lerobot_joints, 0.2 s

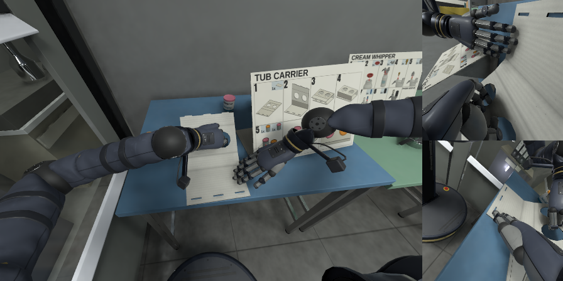R joints -40 122 28 127 128 -42 -57, 370 -215 5, 2 -14 -99, -5 99 -14, 30, tips 55 104 74, 27 144 97, 5 153 102, -18 145 97, -40 121 88. L joints 67 27 -71 124 35 -67 -12, 501 -37 57, 74 2 -68, -3 100 0, 15, tips 16 -25 107, 17 -68 109, 6 -44 69, -10 -41 61, -22 -40 55. Torso joints 524. Base. Camera 129 -7 437, 70 -7 -71, -9 -100 0
{"right_j1.pos": -40.3, "right_j2.pos": 122.4, "right_j3.pos": 27.6, "right_j4.pos": 126.6, "right_j5.pos": 127.7, "right_j6.pos": -42.3, "right_j7.pos": -57.5, "right_grip.pos": 31, "right_thumb_x.pos": 55.4, "right_thumb_y.pos": 103.8, "right_thumb_z.pos": 74.1, "right_index_x.pos": 26.8, "right_index_y.pos": 143.9, "right_index_z.pos": 96.7, "right_middle_x.pos": 5.3, "right_middle_y.pos": 153.3, "right_middle_z.pos": 101.9, "right_ring_x.pos": -17.6, "right_ring_y.pos": 145.0, "right_ring_z.pos": 97.3, "right_little_x.pos": -39.6, "right_little_y.pos": 121.1, "right_little_z.pos": 87.7, "left_j1.pos": 67.3, "left_j2.pos": 27.4, "left_j3.pos": -71.5, "left_j4.pos": 123.7, "left_j5.pos": 34.9, "left_j6.pos": -67.3, "left_j7.pos": -11.5, "left_grip.pos": 16, "left_thumb_x.pos": 15.8, "left_thumb_y.pos": -25.3, "left_thumb_z.pos": 106.7, "left_index_x.pos": 17.1, "left_index_y.pos": -67.6, "left_index_z.pos": 108.7, "left_middle_x.pos": 6.4, "left_middle_y.pos": -43.5, "left_middle_z.pos": 68.7, "left_ring_x.pos": -9.6, "left_ring_y.pos": -40.9, "left_ring_z.pos": 60.7, "left_little_x.pos": -21.6, "left_little_y.pos": -39.9, "left_little_z.pos": 55.1, "t1.pos": 523.6, "forward.pos": 0.0, "left.pos": 0.0, "turn_left.pos": 0.0}

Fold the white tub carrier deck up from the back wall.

{"right_j1.pos": -40.5, "right_j2.pos": 125.9, "right_j3.pos": 26.4, "right_j4.pos": 126.4, "right_j5.pos": 125.7, "right_j6.pos": -41.7, "right_j7.pos": -54.3, "right_grip.pos": 16, "right_thumb_x.pos": 55.4, "right_thumb_y.pos": 103.9, "right_thumb_z.pos": 74.1, "right_index_x.pos": 26.7, "right_index_y.pos": 143.9, "right_index_z.pos": 96.8, "right_middle_x.pos": 2.2, "right_middle_y.pos": 129.5, "right_middle_z.pos": 121.7, "right_ring_x.pos": -17.7, "right_ring_y.pos": 145.1, "right_ring_z.pos": 97.2, "right_little_x.pos": -39.7, "right_little_y.pos": 123.3, "right_little_z.pos": 84.5, "left_j1.pos": 66.1, "left_j2.pos": 27.0, "left_j3.pos": -73.5, "left_j4.pos": 128.7, "left_j5.pos": 24.7, "left_j6.pos": -69.6, "left_j7.pos": -9.8, "left_grip.pos": 0, "left_thumb_x.pos": 17.0, "left_thumb_y.pos": -27.1, "left_thumb_z.pos": 105.5, "left_index_x.pos": 18.3, "left_index_y.pos": -61.7, "left_index_z.pos": 106.0, "left_middle_x.pos": 6.4, "left_middle_y.pos": -43.6, "left_middle_z.pos": 68.4, "left_ring_x.pos": -9.6, "left_ring_y.pos": -40.9, "left_ring_z.pos": 60.7, "left_little_x.pos": -21.3, "left_little_y.pos": -39.9, "left_little_z.pos": 55.2, "t1.pos": 522.8, "forward.pos": -0.1, "left.pos": 0.0, "turn_left.pos": 0.0}
